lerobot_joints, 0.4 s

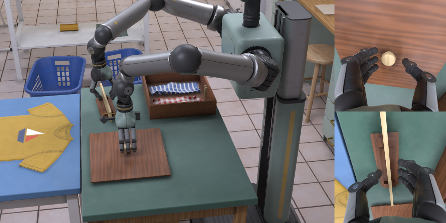R joints 113 10 -134 66 -67 41 -45, 638 -159 63, -10 -1 -99, -99 -14 10, 35, tips 0 -28 145, 23 25 147, 0 25 147, -23 26 147. L joints 118 26 -129 95 -67 21 -115, 565 212 51, -1 8 -100, 2 -100 -8, 55, tips 0 37 145, 23 -36 146, 0 -36 147, -23 -36 147. Torso joints 616. Base. Camera 612 1887 1191, -10 -85 -51, -99 12 -1
{"right_j1.pos": 113.2, "right_j2.pos": 9.7, "right_j3.pos": -134.0, "right_j4.pos": 65.5, "right_j5.pos": -66.7, "right_j6.pos": 40.7, "right_j7.pos": -44.8, "right_grip.pos": 28, "right_thumb_x.pos": 0.0, "right_thumb_y.pos": -27.6, "right_thumb_z.pos": 144.8, "right_index_x.pos": 23.0, "right_index_y.pos": 25.3, "right_index_z.pos": 146.6, "right_middle_x.pos": 0.0, "right_middle_y.pos": 25.0, "right_middle_z.pos": 146.6, "right_ring_x.pos": -23.0, "right_ring_y.pos": 25.6, "right_ring_z.pos": 146.6, "left_j1.pos": 118.1, "left_j2.pos": 26.4, "left_j3.pos": -128.9, "left_j4.pos": 95.1, "left_j5.pos": -67.2, "left_j6.pos": 20.8, "left_j7.pos": -115.0, "left_grip.pos": 44, "left_thumb_x.pos": 0.0, "left_thumb_y.pos": 37.3, "left_thumb_z.pos": 144.9, "left_index_x.pos": 23.0, "left_index_y.pos": -35.7, "left_index_z.pos": 146.4, "left_middle_x.pos": 0.0, "left_middle_y.pos": -35.6, "left_middle_z.pos": 147.1, "left_ring_x.pos": -23.0, "left_ring_y.pos": -35.6, "left_ring_z.pos": 147.0, "t1.pos": 616.1, "forward.pos": 0.0, "left.pos": 0.0, "turn_left.pos": 0.0}

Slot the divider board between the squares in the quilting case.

{"right_j1.pos": 111.7, "right_j2.pos": 9.8, "right_j3.pos": -133.9, "right_j4.pos": 65.5, "right_j5.pos": -65.7, "right_j6.pos": 39.4, "right_j7.pos": -44.2, "right_grip.pos": 28, "right_thumb_x.pos": 0.0, "right_thumb_y.pos": -27.7, "right_thumb_z.pos": 144.8, "right_index_x.pos": 23.0, "right_index_y.pos": 24.5, "right_index_z.pos": 147.0, "right_middle_x.pos": 0.0, "right_middle_y.pos": 25.4, "right_middle_z.pos": 146.7, "right_ring_x.pos": -23.0, "right_ring_y.pos": 24.9, "right_ring_z.pos": 146.1, "left_j1.pos": 116.2, "left_j2.pos": 26.5, "left_j3.pos": -129.2, "left_j4.pos": 95.0, "left_j5.pos": -66.1, "left_j6.pos": 19.0, "left_j7.pos": -114.8, "left_grip.pos": 43, "left_thumb_x.pos": 0.0, "left_thumb_y.pos": 36.8, "left_thumb_z.pos": 145.0, "left_index_x.pos": 23.0, "left_index_y.pos": -35.8, "left_index_z.pos": 146.7, "left_middle_x.pos": 0.0, "left_middle_y.pos": -35.5, "left_middle_z.pos": 147.1, "left_ring_x.pos": -23.0, "left_ring_y.pos": -35.5, "left_ring_z.pos": 147.0, "t1.pos": 616.1, "forward.pos": 0.0, "left.pos": 0.1, "turn_left.pos": 0.0}
